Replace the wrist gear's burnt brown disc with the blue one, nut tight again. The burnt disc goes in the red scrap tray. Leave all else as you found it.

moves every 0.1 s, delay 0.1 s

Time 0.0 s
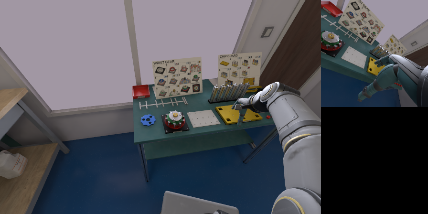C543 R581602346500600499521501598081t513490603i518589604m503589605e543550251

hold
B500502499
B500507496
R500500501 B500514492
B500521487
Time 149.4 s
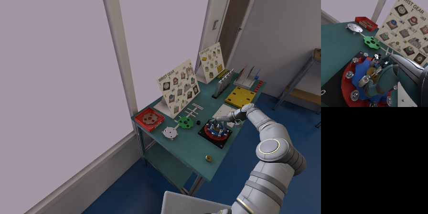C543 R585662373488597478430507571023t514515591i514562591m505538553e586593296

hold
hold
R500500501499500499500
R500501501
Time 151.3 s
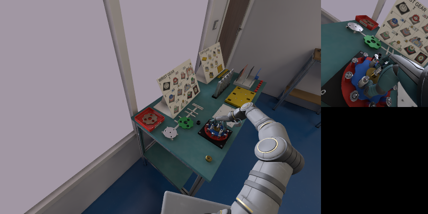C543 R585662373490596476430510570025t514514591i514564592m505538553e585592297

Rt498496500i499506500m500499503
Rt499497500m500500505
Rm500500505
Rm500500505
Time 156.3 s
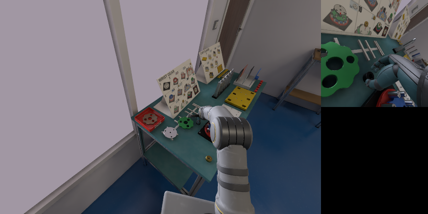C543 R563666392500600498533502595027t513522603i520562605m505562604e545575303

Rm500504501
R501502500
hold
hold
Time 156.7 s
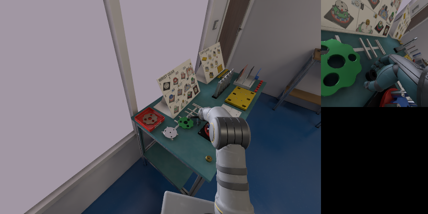C543 R563667392500600498533502595040t513513604i520565605m505566605e545575304

hold
Rt500504500i500497500m500497500
Rt500509500i500492500m500491500
Rt500504500i500496500m500496500
Rt500506499i500498500m500498499
Rt500510498i499496499m500496498
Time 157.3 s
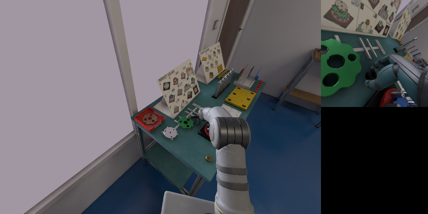C543 R563667392500600498533502595029t513519605i520560605m505560605e545575304

Rt501514497i499493499m500494498
Rm500494499
Rm500494499
Rt501511497i499494498m500493498
Rm500493498
hold
R501499499
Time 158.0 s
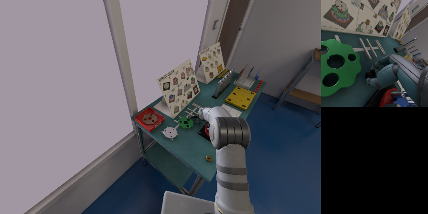C543 R563667392500600498533502595022t513523604i520557605m505558605e545575304

hold
R501494500
R501488500
R501477501
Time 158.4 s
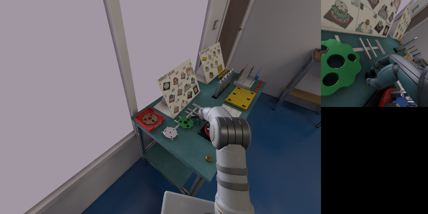C543 R563667392500600498533502595022t513523604i519557605m505558605e545575304

R501466500
R501452501
R501442499
R506438494500498500500
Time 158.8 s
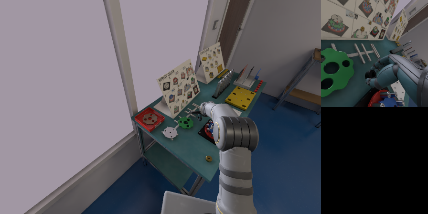C543 R563656392500600499533501595022t513523604i519557605m505558605e546571300

R514442485500495500500
R527458473500491500500
R538475462500488500500
R545489455499486500500
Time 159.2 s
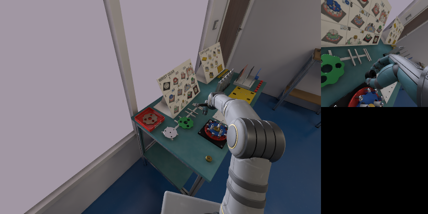C543 R568639387500600499527501596022t513523604i519557605m505558605e550563292

R547497454499486500500
R541505461500488500500
R531512471500491500500
R519516483500494500500
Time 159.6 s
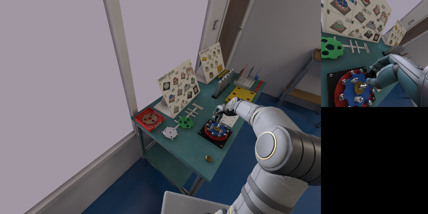C543 R582638374500600499513501599022t513523604i519557605m505558605e559559281

R510517491
R504513497
hold
hold
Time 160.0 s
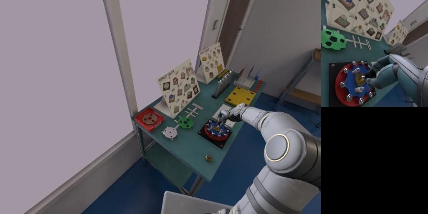C543 R585643371500600498509502600022t513523604i519557605m505558605e564559279

Rt500512497i500495500
hold
hold
hold
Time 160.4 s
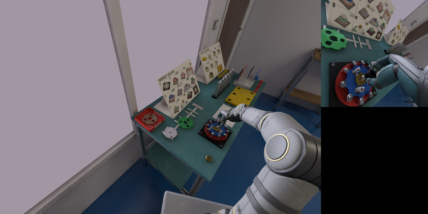C543 R585644371500600498509502600022t513524604i520557606m505558605e564560279

R500500500499499500500
R499500501498499499500
R499501501498498498500
R498502501498498498500
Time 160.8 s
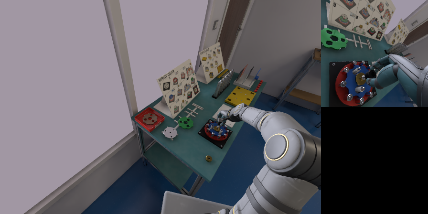C543 R585644371501600497508503600022t513524604i520557606m505558605e564560280

R499504501
R499505501499499499500
R500506501
R500506500
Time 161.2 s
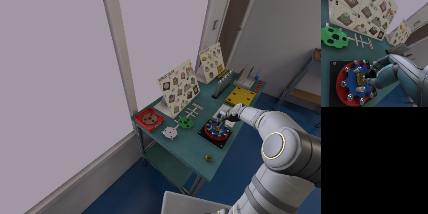C543 R585645371503600496507504600022t513524604i520557606m505558605e564560281

R500506500
R500506500
R500507500
R500507500
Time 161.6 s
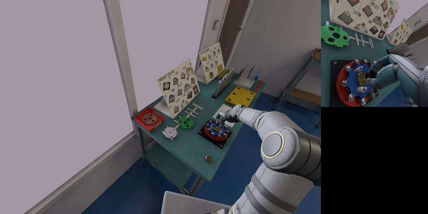C543 R585647371503600496507504600022t513524604i520557606m505558605e564561281

R500507500
R500506500
R500506500
R500506499
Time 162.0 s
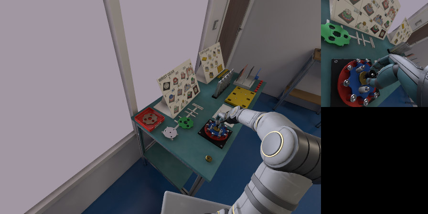C543 R584649371503600496507504600022t513524604i520557606m505558605e565561282

R500507499
R500507500
R500507500
R500506500
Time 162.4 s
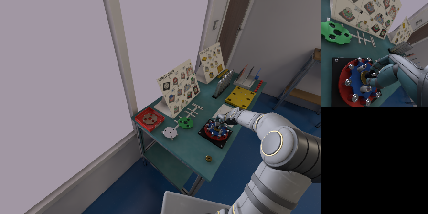C543 R584652371503600496507504600022t512524604i520557606m505558605e565562283

R500507499
R500506500
R500507500
R500506500
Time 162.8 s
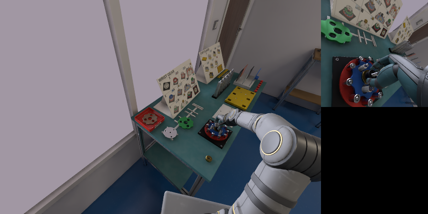C543 R584654371503600496507504600021t512524604i520557606m505558605e566563284

R500505499
hold
R500501500
hold
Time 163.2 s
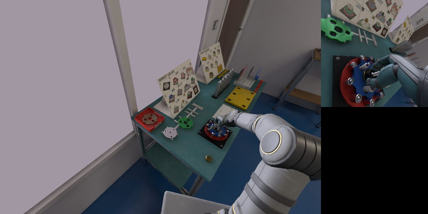C543 R584655371503600496507504600021t512524604i520557606m505558605e566563284

hold
Rt501508498i499495499m500495499
R500499500t500503500i500498500m500498500
Rt500499500i500501500m500501500
Rt500499500i500501500m500501500
Rt500498500i500502500m500502500
